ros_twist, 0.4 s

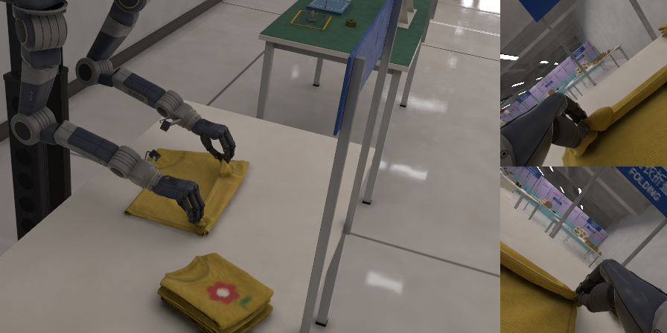R 522 -162 49, 52 6 -85, 85 12 52, 0, tips 13 39 125, 21 50 125, 4 49 126, -12 47 122, -28 49 109. L 459 131 59, 51 0 -86, -86 -1 -50, 0, tips 16 -45 121, 20 -59 126, 4 -56 124, -12 -52 122, -28 -54 109. Base. Camera 1128 -1479 1051, -29 81 -50, 91 40 11

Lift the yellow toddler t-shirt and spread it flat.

right_twist: {linear: {x: -0.006, y: -0.001, z: -0.009}, angular: {x: 0.02, y: -0.08, z: 0.00}}
right_gripper: {position: 0.000}
right_thumb: {thumb_x: 0.000, thumb_y: 0.000, thumb_z: 0.000}
right_index: {index_x: 0.000, index_y: 0.000, index_z: 0.000}
right_middle: {middle_x: 0.000, middle_y: 0.000, middle_z: 0.000}
right_ring: {ring_x: 0.000, ring_y: 0.000, ring_z: 0.000}
right_little: {little_x: 0.000, little_y: 0.000, little_z: 0.000}
left_twist: {linear: {x: -0.011, y: -0.004, z: -0.016}, angular: {x: -0.01, y: -0.09, z: 0.00}}
left_gripper: {position: 0.000}
left_thumb: {thumb_x: 0.000, thumb_y: 0.000, thumb_z: 0.000}
left_index: {index_x: 0.000, index_y: 0.000, index_z: 0.000}
left_middle: {middle_x: 0.000, middle_y: 0.000, middle_z: 0.000}
left_ring: {ring_x: 0.000, ring_y: 0.000, ring_z: 0.000}
left_little: {little_x: 0.000, little_y: 0.000, little_z: 0.000}
cmd_vel: {linear: {x: 0.000, y: 0.000}, angular: {z: 0.000}}
